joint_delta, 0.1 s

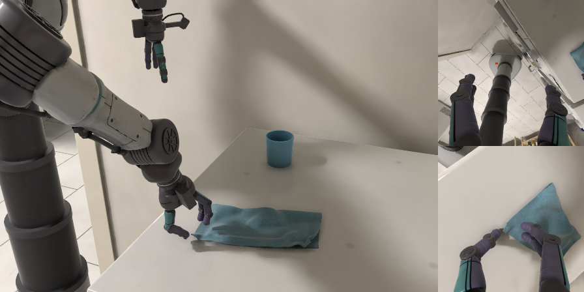R joints 75 87 57 114 49 29 -147, 245 -330 25, 33 10 -94, 90 26 35, 25, tips 0 -18 96, 8 17 97, -8 18 97. L joints 106 1 74 97 105 73 2, 271 -52 195, 0 0 -100, 0 -100 0, 83, tips 0 50 96, 8 -49 97, -8 -49 97. Torso joints 436. Camera 83 -926 456, 30 85 -43, 94 -35 -4

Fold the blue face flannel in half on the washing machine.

R522524511525535530463501t500500500i500500500m500500500
